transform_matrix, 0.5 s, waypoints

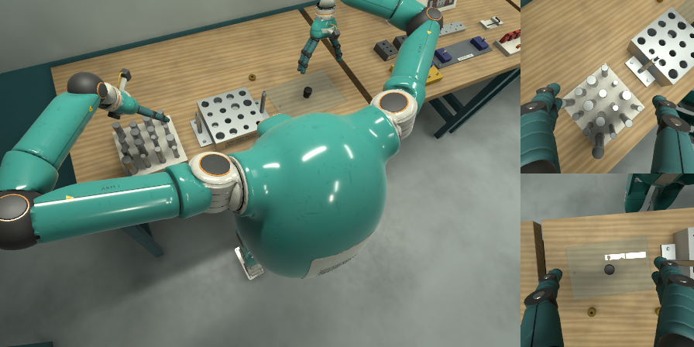R 371 -273 1048, -34 1 -94, 2 100 0, 126, tips 0 -75 146, 12 74 147, -12 74 147. L 377 333 1054, 35 -33 -88, -68 -73 0, 126, tips 0 75 145, 12 -74 147, -12 -74 147. Base. Camera -236 296 1771, 37 -25 -89, -41 -91 8
right matrix: -0.940 0.016 -0.342 0.371 0.014 1.000 0.006 -0.273 0.342 0.001 -0.940 1.048; gripper: 0.126; thumb: 0.000 -0.075 0.146; index: 0.012 0.074 0.147; middle: -0.012 0.074 0.147
left matrix: 0.643 -0.682 0.347 0.377 -0.598 -0.731 -0.329 0.333 0.478 0.004 -0.878 1.054; gripper: 0.126; thumb: 0.000 0.075 0.145; index: 0.012 -0.074 0.147; middle: -0.012 -0.074 0.147
base: 0.000 0.000 0.000

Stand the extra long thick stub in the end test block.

right matrix: -0.940 0.015 -0.342 0.371 0.014 1.000 0.006 -0.274 0.342 0.000 -0.940 1.048
left matrix: 0.629 -0.700 0.339 0.376 -0.617 -0.715 -0.330 0.342 0.473 -0.001 -0.881 1.054
